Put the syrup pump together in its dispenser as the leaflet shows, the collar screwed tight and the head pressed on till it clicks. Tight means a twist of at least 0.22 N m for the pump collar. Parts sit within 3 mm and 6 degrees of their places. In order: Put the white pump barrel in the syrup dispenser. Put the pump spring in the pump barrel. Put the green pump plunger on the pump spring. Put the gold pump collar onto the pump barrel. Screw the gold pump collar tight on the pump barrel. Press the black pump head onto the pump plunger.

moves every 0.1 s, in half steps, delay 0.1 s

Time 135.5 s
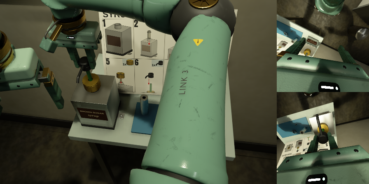C553 R457614359500600501402500518031e519555321 L441592312500600500400500490110e369529304

R500506500
R500506497
R500504497
hold
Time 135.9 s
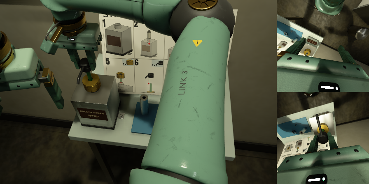C553 R457615359500600501402500518031e519555322 L441592312500600500400500490110e369529304

hold
R500504500500500500534
hold
hold
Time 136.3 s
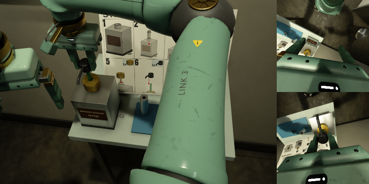C553 R457615359500600501402500518062e519556322 L441593312500600500400500490110e369529304

R500498497
hold
hold
hold
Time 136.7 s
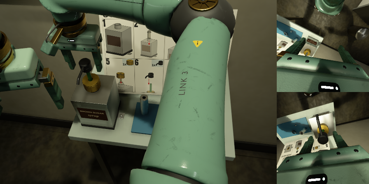C553 R457615359500600501402500518065e519555322 L441592312500600500400500490110e369529304

R500494500
R501490499
R501484499
R500478500
R499470499
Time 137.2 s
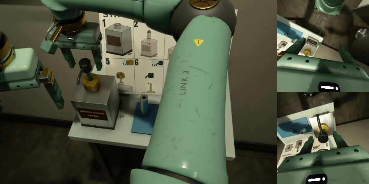C553 R457613359500600501402500518065e519554321 L441592312500600500400500490110e369529304

R499464499
R499458499
R503450500
R507442499
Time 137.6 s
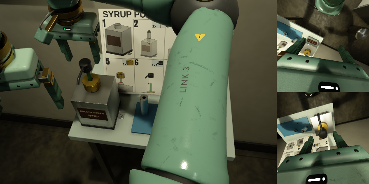C553 R457603359500600501402500518065e519548320 L441593312500600500400500490110e369529304

R511436497
R523440492
R537450486
R550464485
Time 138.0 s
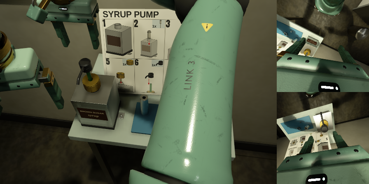C553 R461592358500600501402500518065e523541317 L441593312500600500400500490110e369529304

R555476485
R558486482
R562492481
R565492481
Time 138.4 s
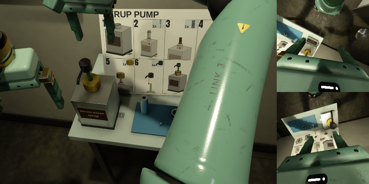C553 R473588355500600501402500518065e534540312 L441593312500600500400500490110e369529304

R564492482
R557492484
R550492488
R543492489
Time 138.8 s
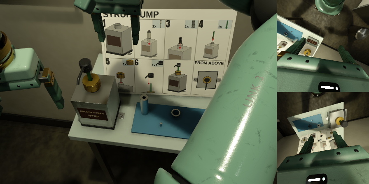C553 R486586351500600501402500518065e543541306 L441593312500600500400500490110e369529304

R538492491
R531494492
R524496493
R517498495
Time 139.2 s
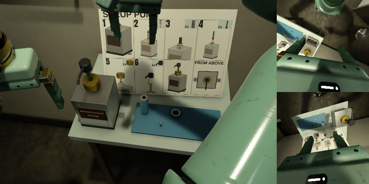C553 R494585349500600501402500518065e548541302 L441592312500600500400500490110e369529304

R511498494
hold
hold
hold
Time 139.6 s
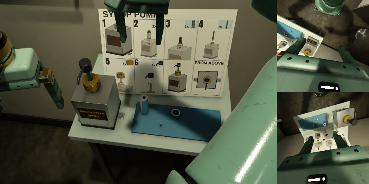C553 R496585349500600501402500518065e549541301 L441592312500600500400500490110e369529304

hold
hold
hold
hold
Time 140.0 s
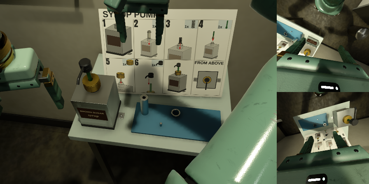C553 R496585349500600501402500518065e549541301 L441592312500600500400500490110e369529304

hold
hold
